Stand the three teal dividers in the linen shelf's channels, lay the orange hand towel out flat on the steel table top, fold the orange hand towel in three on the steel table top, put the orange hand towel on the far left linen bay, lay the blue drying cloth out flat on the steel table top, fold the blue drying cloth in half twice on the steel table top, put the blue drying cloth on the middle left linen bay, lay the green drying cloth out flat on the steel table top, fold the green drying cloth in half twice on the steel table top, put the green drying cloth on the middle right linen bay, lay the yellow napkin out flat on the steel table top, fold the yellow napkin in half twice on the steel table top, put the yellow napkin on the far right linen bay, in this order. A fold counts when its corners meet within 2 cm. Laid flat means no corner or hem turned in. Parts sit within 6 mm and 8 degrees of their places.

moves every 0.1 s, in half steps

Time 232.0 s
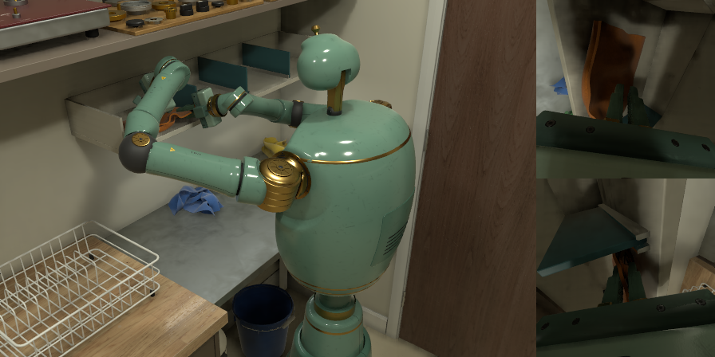C529 R428654643414531540528595487009e522666669 L408642619449567554454426548008e426629521

R493500506 L493518520
R495500505 L495516520
R497500503 L497512513
R496500501 L498510509
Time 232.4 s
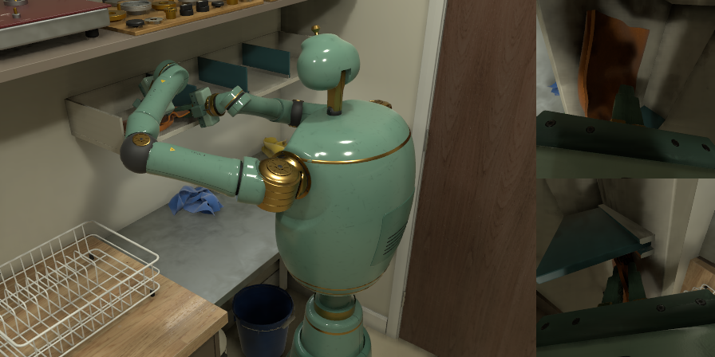C529 R427654644414531540528595487009e522665669 L406646623449567553453426548000e426631525

L499504504
hold
R502500500
hold
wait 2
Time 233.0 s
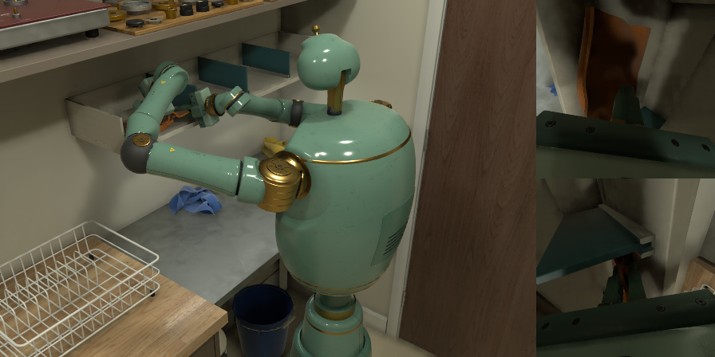C529 R426654644414531540528595487009e522665669 L406647623449567554453426548000e426632525

L500502500
L502506501
L502510501
L501512504
